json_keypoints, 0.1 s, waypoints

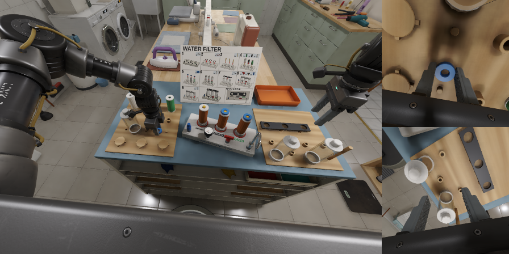R 470 -400 1111, 0 0 -100, 97 -26 0, 55. L 506 205 901, 0 0 -100, 100 -1 0, 32. Camera 124 6 1463, 59 5 -80, 9 -100 0
{"right": {"points": [470.3, -399.6, 1231.3, 433.8, -389.9, 1111.4, 505.9, -409.4, 1111.1]}, "left": {"points": [506.2, 205.2, 1021.4, 531.8, 204.7, 901.4, 480.1, 205.1, 901.5]}}

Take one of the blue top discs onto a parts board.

{"right": {"points": [469.8, -399.4, 1231.1, 433.2, -390.2, 1111.2, 505.3, -409.9, 1110.9]}, "left": {"points": [506.0, 205.4, 1020.6, 539.0, 204.7, 900.5, 472.3, 205.2, 900.7]}}
